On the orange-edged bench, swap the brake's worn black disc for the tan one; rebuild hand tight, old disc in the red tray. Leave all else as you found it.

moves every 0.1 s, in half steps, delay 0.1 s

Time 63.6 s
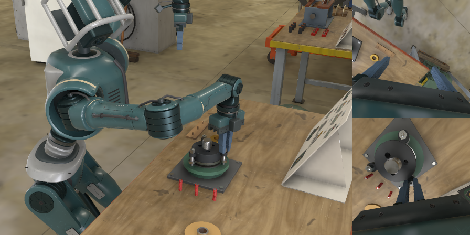C526 R540683567497600500570502571012e493626508 L505634686499600501503499600110e442594726

R500498500500392500500
R500498500500392500500
R499498498500390500500e500502500
R499498498500390500500
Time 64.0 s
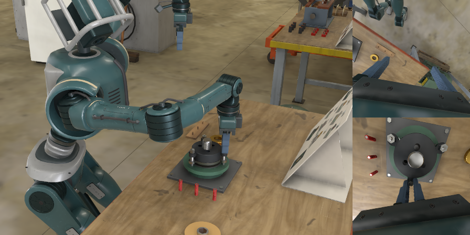C526 R540682567498600498495502600012e494628508 L505634686499600501503499600110e442594726

R499498498500392500500
R499498498500418500500
R500498497500460500500
R500498497
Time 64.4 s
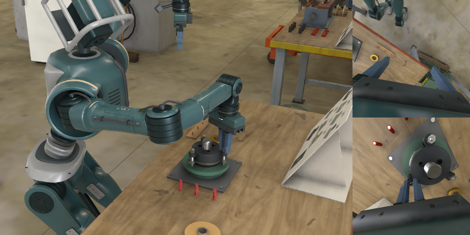C526 R540682567500600498432501574012e494629508 L505634686499600501503499600110e442594726

hold
hold
R500498497500508500514
R500498497500518500512
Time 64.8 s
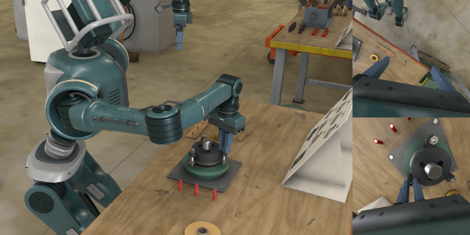C526 R540682567500600498433501575017e494629508 L505634686499600501503499600110e442594726

R500498500500538500500
R498500501498558501500
R498500501500584500500e500488503
R498500501500606500500
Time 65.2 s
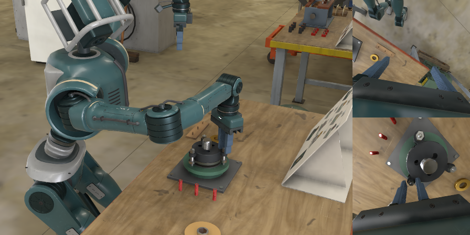C526 R540682567498600498462501592024e494629508 L505634686499600501503499600110e442594726

R500500500500616500500
R501502502500618500500
R500502500500618500500e498490501
R500500500500618500500
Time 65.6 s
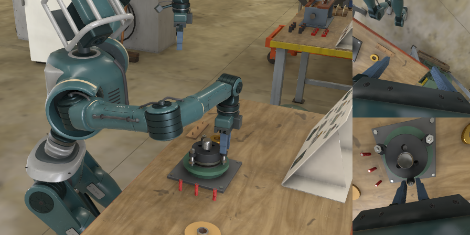C526 R540682568497600500557502582024e494626508 L505634686499600501503499600110e442594726

R500498500500618500500
R500500500502618499500e497484503
R500500500500618500500
R500498500500618500500
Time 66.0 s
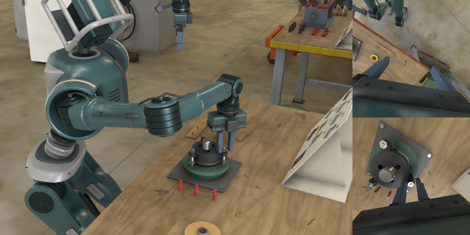C526 R540682567498600502600502507024e493623509 L505634686499600501503499600110e442595726

R500500500500618500500
R500502497500618500500
R500502497500618500500e497484503
R500502500500618500500
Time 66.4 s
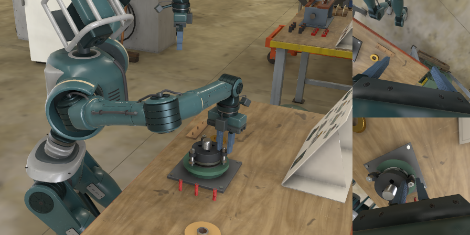C526 R540682567500600502575502434024e493622509 L505634686499600501503499600110e442594726

R500500500499616498500
R502500499500616500500
R500500500500618500500
R500500500500618500500e497480505
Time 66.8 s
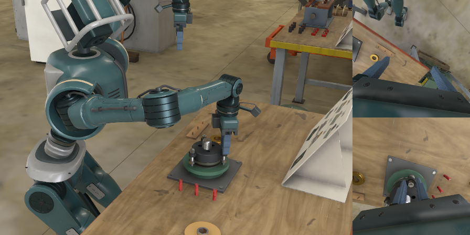C526 R540683567502600501485501401024e492619510 L505634686499600501503499600110e442594726

R500500500500618500500
R500500500500618500500
R500500500500618500500
R501500502500610500500
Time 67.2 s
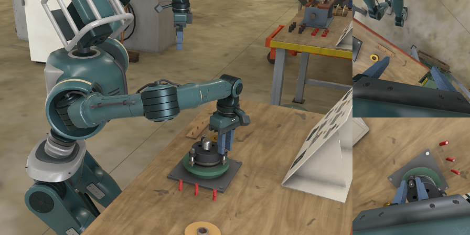C526 R540683567502600499419501441024e492615510 L505634686499600501503499600110e442594726

R500500500500568500500
hold
R500500500500504500500
hold
